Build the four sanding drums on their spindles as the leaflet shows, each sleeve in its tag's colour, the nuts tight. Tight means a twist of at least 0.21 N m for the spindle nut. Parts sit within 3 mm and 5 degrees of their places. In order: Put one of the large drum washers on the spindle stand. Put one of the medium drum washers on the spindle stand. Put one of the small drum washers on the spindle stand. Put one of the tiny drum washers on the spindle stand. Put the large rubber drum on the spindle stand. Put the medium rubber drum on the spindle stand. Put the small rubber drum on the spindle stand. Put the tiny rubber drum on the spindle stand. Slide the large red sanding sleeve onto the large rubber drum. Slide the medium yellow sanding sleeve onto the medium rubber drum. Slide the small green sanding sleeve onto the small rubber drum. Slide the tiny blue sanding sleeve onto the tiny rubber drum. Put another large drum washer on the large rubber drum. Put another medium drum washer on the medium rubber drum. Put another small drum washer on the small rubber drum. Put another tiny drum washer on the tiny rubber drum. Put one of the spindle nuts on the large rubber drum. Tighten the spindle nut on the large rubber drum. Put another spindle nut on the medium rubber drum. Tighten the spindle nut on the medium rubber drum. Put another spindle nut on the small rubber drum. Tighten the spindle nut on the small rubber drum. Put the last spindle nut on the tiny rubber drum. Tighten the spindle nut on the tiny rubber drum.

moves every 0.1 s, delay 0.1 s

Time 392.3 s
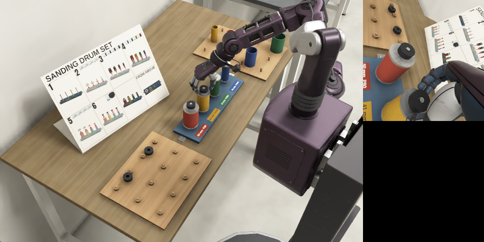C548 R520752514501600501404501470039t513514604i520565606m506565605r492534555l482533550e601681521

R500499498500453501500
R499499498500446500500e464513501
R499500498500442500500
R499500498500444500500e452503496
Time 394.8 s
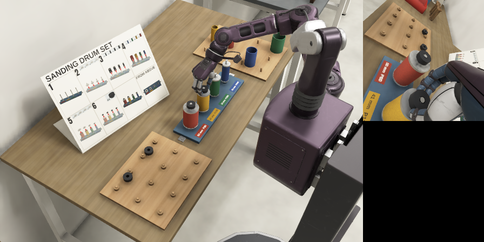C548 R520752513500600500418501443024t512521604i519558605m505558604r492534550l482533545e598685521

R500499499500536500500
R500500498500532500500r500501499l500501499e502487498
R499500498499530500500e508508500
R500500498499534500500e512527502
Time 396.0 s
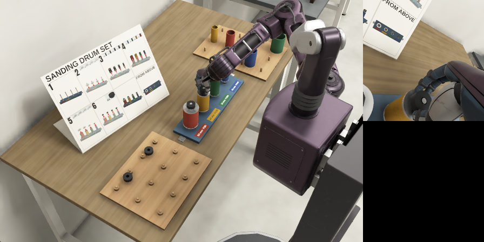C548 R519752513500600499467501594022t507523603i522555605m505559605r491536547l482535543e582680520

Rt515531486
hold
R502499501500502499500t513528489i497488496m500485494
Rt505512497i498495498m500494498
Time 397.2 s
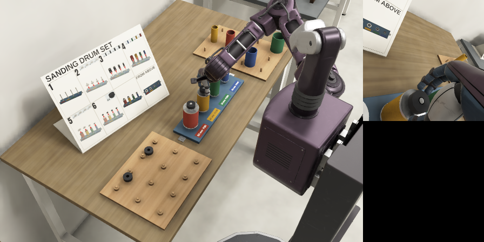C548 R520752514500600500477500597040t510512604i520565605m505565605r492534550l482533546e579677519

R500500499500467500500r500500502l500500501
R501499499500455500500e542504505
R501499498500452500500t501501500r500500502e551518506
R501499499500452500500r500500502l501500501e549523503
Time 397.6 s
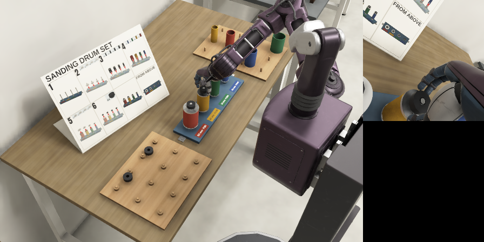C548 R520752513501600500442501582039t512513604i520565605m505564605r492534553l482533548e588676520

R500499500500452500500l501500501
R500499499499455501500l501500501e525505498
R499499498499459501500r500500501l500500501
R499499499500467501500l500500501
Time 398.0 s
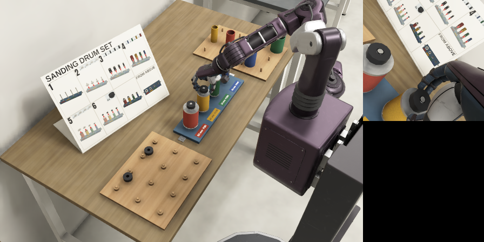C548 R520752513502600500404501530038t512514604i520565605m505564605r492534555l482533549e602681521

R498498501500481501500
hold
hold
hold
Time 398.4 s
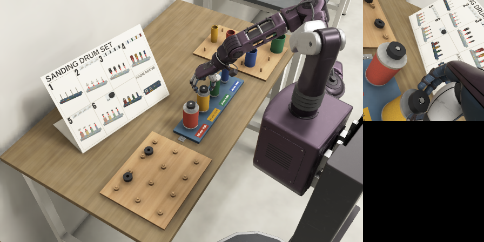C548 R520752513500600500400500499038t512514604i520565605m505564605r492534556l482533550e602679520

Rt500509500i500491500m500491500
Rt500511500i500488500m500489500
Rt500506500i500494500m500494500
Rt501509498i499498499m500498498r500500499l500500499
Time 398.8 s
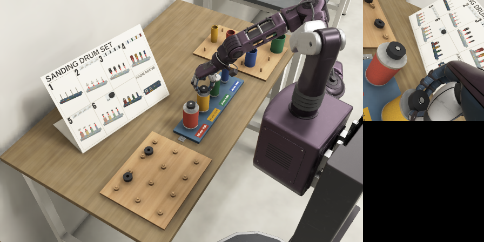C548 R520752513500600500400500499027t513519605i520558606m505558606r492534556l482533550e602679520

Rt502522493i498492497m500492496r500500497l500500498
Rt504532487i498486495m500487494l501500498
R500499498500502501500t503530488l501500498
R499499498500507500500t503531487i498483495m500484494r500500498l501501498e504508500
R499499498500512500500r500500498
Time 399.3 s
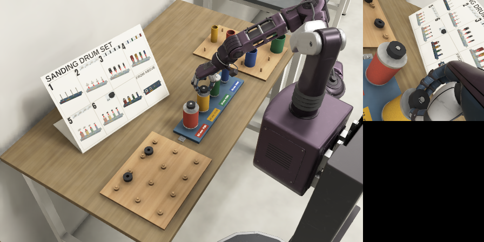C548 R520752513500600500400500500024t513522604i520558605m505558604r492534553l482533548e603679520

R499499498500514500500r500500498l500500498
R499499499501515500500r500500498l500500498
R499499499501515500500
R499499500500514500500t508531486i498485495r500500498l500500498
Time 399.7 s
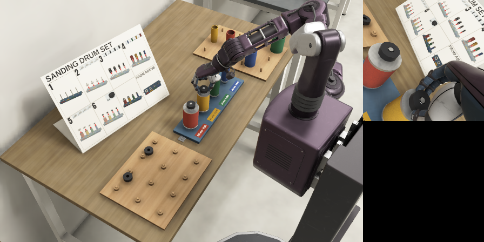C548 R520752513500600500402500518023t509521604i520557605m506558605r492534551l482533546e604682521

R500499500500514500500
R500499500500513500500t511532486i497486495r500501498l500501499
hold
Rt514531487m498483493l500501499
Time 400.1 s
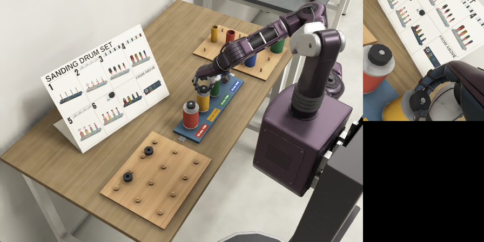C548 R520752513500600500407500536022t506522603i522556605m507558605r492534549l482534544e603684521

R500499501501501500500
Rt516532486r500501499l500501499
hold
Rt514528489i497488496m498485494
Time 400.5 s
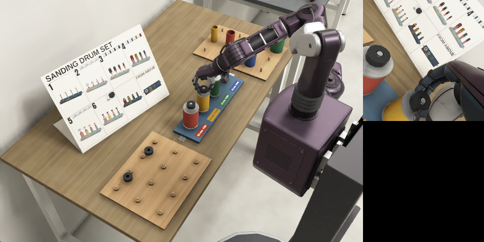C548 R520752513500600500407500538023t506522603i521556605m506558605r492535548l482535543e603685521

Rt506512497i498495499m499494498
Rt499499500i500501500m500501500r500499501l500499500
Rt499497500i500503500m501503500
Rt500496500i500504500m501505500
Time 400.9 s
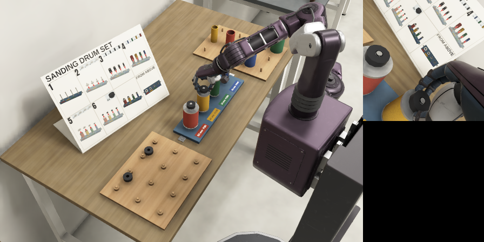C548 R520752513500600500408500538026t506520604i522558605m505559605r492535547l482535543e603685521

Rt503489500i500510500m500510500r500500502l500500501
Rt505491500i499509500m500506500r500499503l501499504
Rt505494501i499505500
Rt503499501i499501500r500499505l501498504
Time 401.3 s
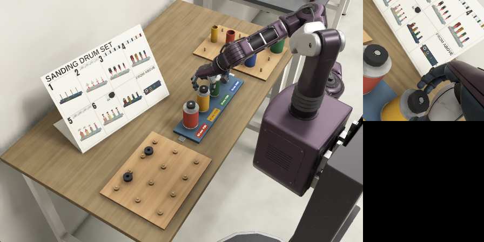C548 R520752514500600500408500539044t510511604i521567605m506567605r492534550l482534545e603685521

Ri499500500l500499504
Rt501501500r500501503
Rr500500501
Rr500500501
hold
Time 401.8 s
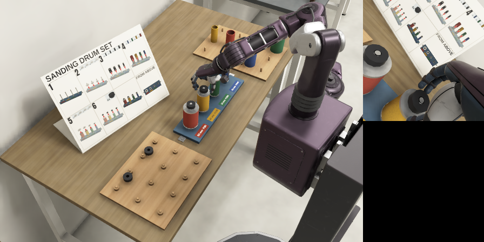C548 R520752514500600500408500539043t512511604i520567605m506567605r492533555l482533550e603685521

hold
R499487497
R496475494500499500500
R486473482500496500500
R475481468500493500500
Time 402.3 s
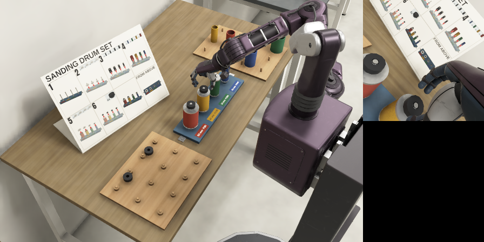C548 R519746512500600500407500538043t512511604i520567605m506567605r492533555l482533550e603683521

R466490458500490500500
R463496455500489500500e451493498
R463499455500489500500e449494495
R464500455500490500500e450496492
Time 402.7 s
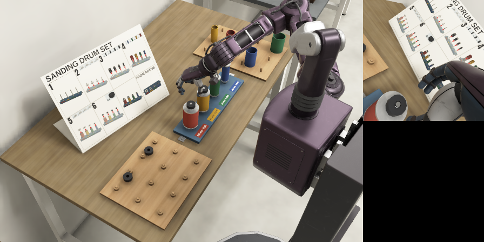C548 R506742496500600500403500525043t512511604i520567605m506567605r492533555l482533550e588679521

R464500455500490500500
R464500455500490500500
R464499454500489500500
R464500454500490501500e454501479
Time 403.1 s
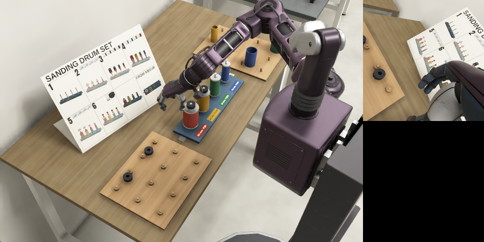C548 R491742478501600500401501511043t512511604i520567605m506567605r492533555l482533550e567678516

R464499454500490501500e456498476
R464500455500490501500e458500473
R464499455500489500500e461501471
R464500455499489500500e462503468
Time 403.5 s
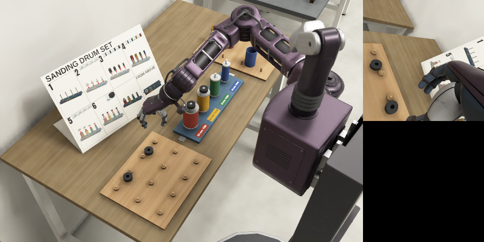C548 R476742460500600500400501496043t512511604i520567605m506567605r492533555l482533550e549678507

R466503457500487501500
R468509459500486501500
R471522463500490501500
R476534470500495501500
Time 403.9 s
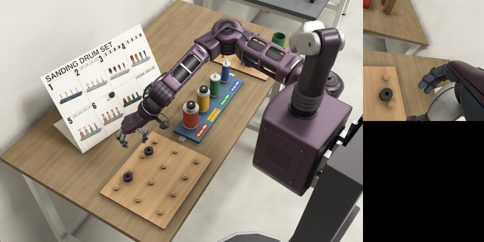C548 R462745443501600500402501478043t512511604i520567605m506567605r492533555l482533550e534681493

R484545479
R490549487e498566487
R496542495e506566494
R500531501e508547496
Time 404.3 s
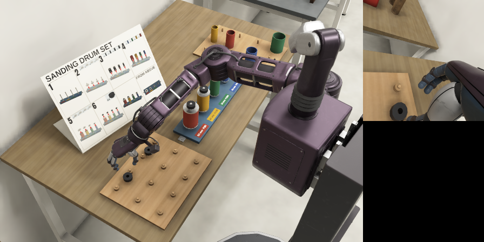C548 R456760435500600500403500475043t512511604i520567605m506567605r492533555l482533550e527697484

R500516501
R501507500
hold
R501500500
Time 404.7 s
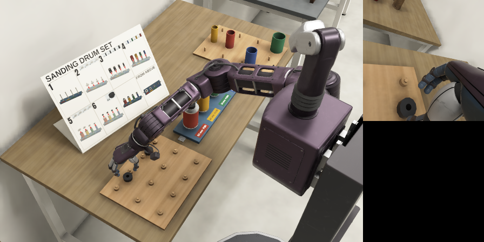C548 R455768436500600500403500476043t512511604i520567605m506567605r492533555l482533550e529709482

hold
hold
R500508499e503512498
R500517499e505521495
R500522500e506526493
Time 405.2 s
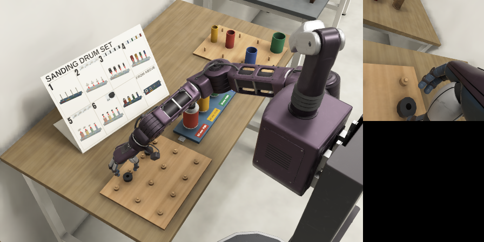C548 R455769436500600500403500476043t512511604i520567605m506567605r492533555l482533550e530711482

R500519500e506522493
R501512499e504515495
R501505499
hold
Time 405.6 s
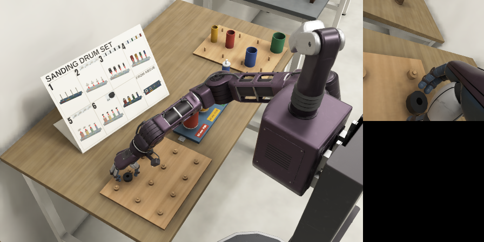C548 R455777436500600500403500476043t512511604i520567605m506567605r492533555l482533550e532719480

hold
hold
Rt501510500i500490500m499495500
hold
Rt500505500i500495500m500495500
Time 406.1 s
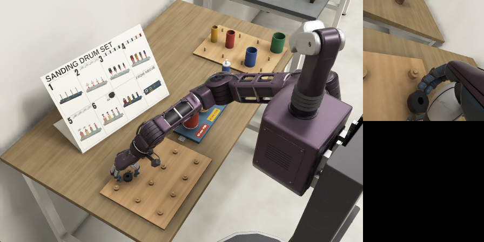C548 R455777436500600500403500476036t513515605i520563605m505565605r492533555l482533550e532720479

Rt500504500i500497500m500495500
Rt500499500i499500500m500495500
Rt500504499i500498499m500499499
Rt501513497i499493499m500496499r500501499l500501499
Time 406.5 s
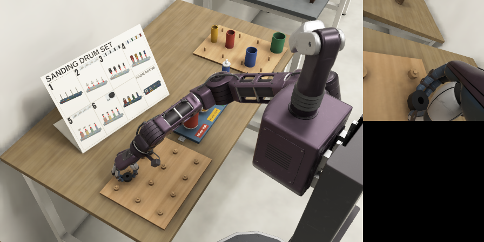C548 R455777436500600500403500476029t513518605i520560605m505559605r492533555l482533550e532720479

Rt502522493i499489497m500493497r500500497l501500498
R500495499t502522493i499488497m500491497
R500488499t502522493i498486496m500489496r500500498l501500498
R501476499r500500498l500500498
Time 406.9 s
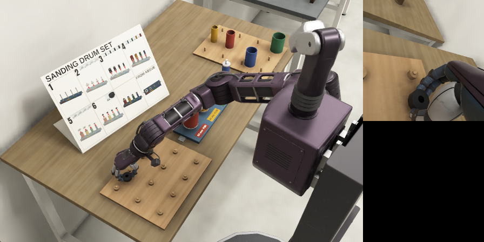C548 R455776436500600500403500476025t512522604i520559605m505559605r492533552l483533548e532720480

R502462500r500500498
R503451503t502515496i499490498m499494498r499500498l500500498
R505446506r499500498e499468517
R511449512t502516496r500500498l500501498
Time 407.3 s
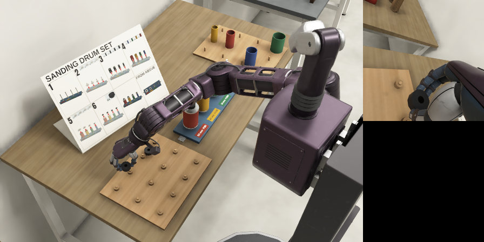C548 R456763436500600500403500476025t512521604i520559605m505558604r492533551l482533546e531713484

R517453520500499499500t502517495i499489497m500493498r500501498
R522463528500495499500
R526476533500488500500t502515496i499490498m500494498l500501499
R530487537500485500500r500501499
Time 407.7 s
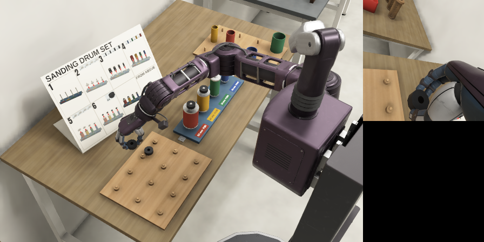C548 R462744444500600500403500474025t512521604i520558605m505558605r492534548l482534544e535702494

R532495541500486499500i498491498
R534499543500487499500t502514496m500495498r500501499l500501499
R535501543499488499500t502513497i499492498
R536500544500488500500t502512497m500496499r500501499e545498526
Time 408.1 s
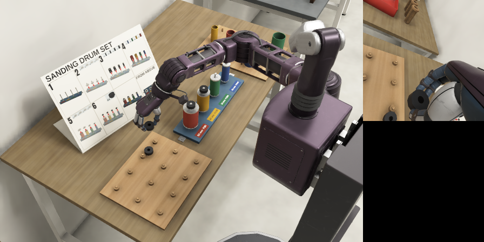C548 R476741462500600500411500454025t512521604i520559606m505558605r492535547l482535543e550701507

R535501544500489500500t502514496i499491497m500495498e544497522
R535500544500489499500t502515496i498490497m500494498
R535501543500488499500t502516496
R535501544500488499500t502521494i498488497m500492498
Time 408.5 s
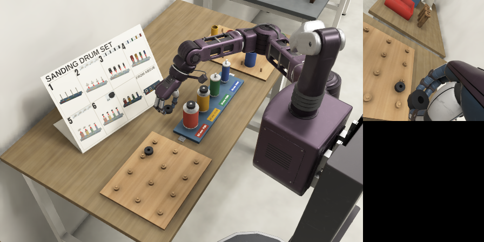C548 R490740480500600500420500441025t513521604i520558605m505558604r492536547l482535543e568700517

R535501544500488499500t503522493i499487497m500491497
R535500544500489499500t503523492i499486496
R535500544500489500500t502522493
R534500544500488500500t502520494i498487496m499492497e526496503
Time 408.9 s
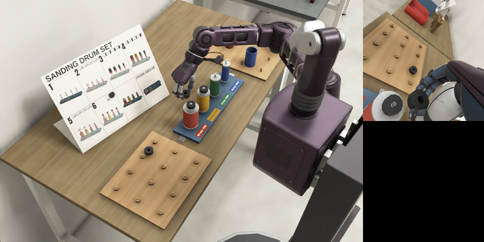C548 R505741498500600500430500428024t513521604i521558605m505558605r492536547l482535542e583701520

R535501544500488499500t502518495i498489497m499493498e522488503
R534500543500488499500t502515496i498491498m500494498e517482503
R535500544501489499500t502512497i499492498m500496499e516481502
R533500541501489500500t502511498e510481502
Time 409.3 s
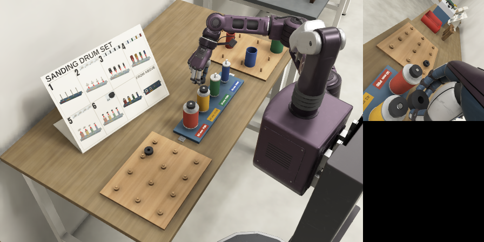C548 R519741516500600499443499418025t513521604i520558605m505558605r492536547l482535542e593697521

R529502536500488499500t501510498i499493499m500497499e502479501
R523504530500490499500e497480501
R516507522e497487501
R510509512t501510498i499493498e500496501
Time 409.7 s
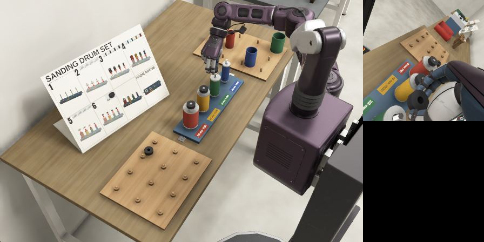C548 R530742531500600499455499410026t513520605i520558606m505558605r492536547l482535542e594689522

R505505504501500500500t501509498i499494498m500498499e501500499
Rt501508498e502499499
Rt501509498r499500501
Rt501514497i499491498m500495499l500499501
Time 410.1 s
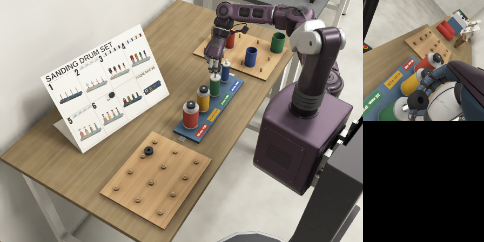C548 R532744533500600500456500410026t513520604i520558605m505558605r492536547l482535542e595688522

R500500499t502521494i499488497m500492498
R499503499500500498500t502524492i499486496m500490497
R498506499499500496500
R498507499t502520494i498488497m500492497r500500499l501501499
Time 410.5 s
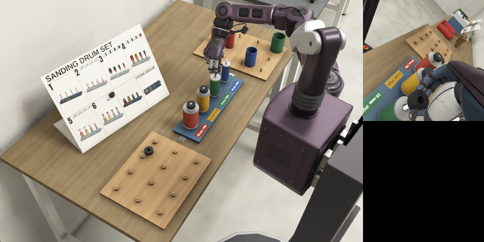C548 R532745533501600500456500410024t512521604i520558605m505557605r491536548l481535543e594688522

R499506499t502512497i498492498m500495498
R501505499t502510498i498493499m500497499
R501504498t502508498i499494499
R500503498t501507499m500498500r500500501l500499501
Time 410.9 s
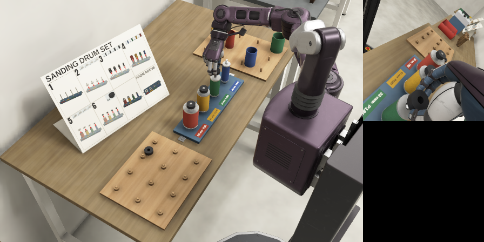C548 R532747533503600499456500410025t512520604i520558605m506558605r491536547l482535542e592689522

Rt501507499i499494499
Rl500499502
Rr500500501
Rt501507499i500495499m500499499
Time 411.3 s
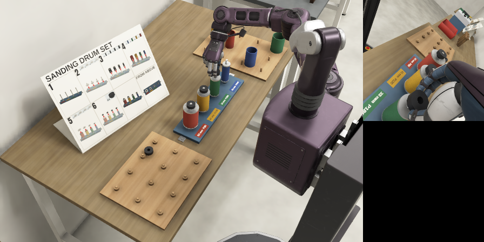C548 R531748533503600499456501410026t513519605i520558606m506558605r491536548l482534544e592690522

R500500499t501511498i499493499m500497499r500499501e499495501
R501503499501500501500t502516496i499491498m499495498e501496500
R501504498501500502500t502516496m499494498r500500499l501500499e504499500
R501506498501500503500t502517496i499489497m500493498
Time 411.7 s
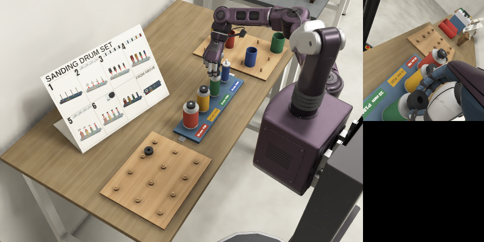C548 R532749533503600500456501410025t513520605i520558606m505558605r491535549l482534544e592689522

R501504498500511502500l500501499
R500502499500531501500r500501499l500501499
R501501498501546500500t503519495i498489497
R501501499501553500500t503520494i498489497m499493498
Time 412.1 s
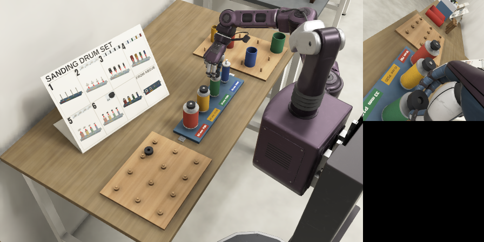C548 R532751533500600500434500425025t512520605i521557606m506557605r491536548l482535543e598689522

R501501499500552500500t504521494i498488497m499492497
R501501499500547501500e527486493
R500501499500543501500t505520494
R500501498500540500500
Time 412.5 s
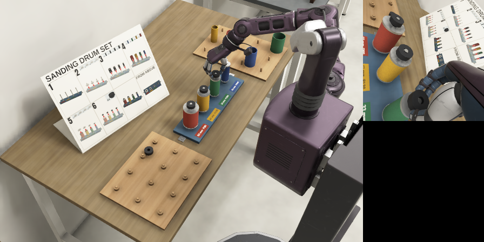C548 R532751533501600501401501484024t512521605i521558606m505557605r491536547l482535543e612686519

R500501497500538500500t504519495i498489497m500493498e511501497
R500501497500538500500e510512498
R500501498500542500500
R500501498500548500500t506518495e493513503
